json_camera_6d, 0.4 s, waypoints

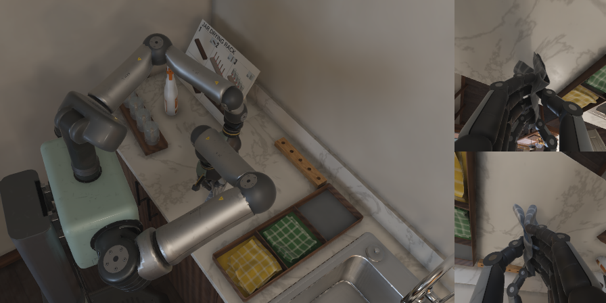R -50 107 1533, 4 48 88, -88 -39 25, 0, tips 0 -12 146, 23 1 146, 0 6 148, -23 -1 146. L -15 50 1588, -18 77 61, 88 41 -25, 2, tips 0 17 145, 23 0 145, 0 -2 147, -23 3 146. Base. Camera 2320, 8 -64 -76
{"right": {"position": [-0.050, 0.107, 1.533], "rotation": [-0.466, 0.784, -0.411, -0.884, -0.394, 0.251], "gripper": 0.000, "thumb": [0.000, -0.012, 0.146], "index": [0.023, 0.001, 0.146], "middle": [0.000, 0.006, 0.148], "ring": [-0.023, -0.001, 0.146]}, "left": {"position": [-0.015, 0.050, 1.588], "rotation": [0.443, -0.490, 0.751, 0.877, 0.409, -0.251], "gripper": 0.002, "thumb": [0.000, 0.017, 0.145], "index": [0.023, 0.000, 0.145], "middle": [0.000, -0.002, 0.147], "ring": [-0.023, 0.003, 0.146]}, "base": [0.000, 0.000, 0.000]}

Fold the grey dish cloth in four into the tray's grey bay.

{"right": {"position": [-0.027, 0.110, 1.517], "rotation": [-0.308, 0.836, -0.454, -0.951, -0.273, 0.143], "gripper": 0.000, "thumb": [0.000, -0.002, 0.142], "index": [0.023, -0.001, 0.145], "middle": [0.000, -0.002, 0.145], "ring": [-0.023, -0.004, 0.145]}, "left": {"position": [-0.005, 0.048, 1.574], "rotation": [0.285, -0.548, 0.786, 0.947, 0.288, -0.143], "gripper": 0.000, "thumb": [0.000, 0.010, 0.143], "index": [0.023, 0.000, 0.145], "middle": [0.000, 0.003, 0.144], "ring": [-0.023, 0.003, 0.145]}, "base": [0.000, 0.000, 0.000]}
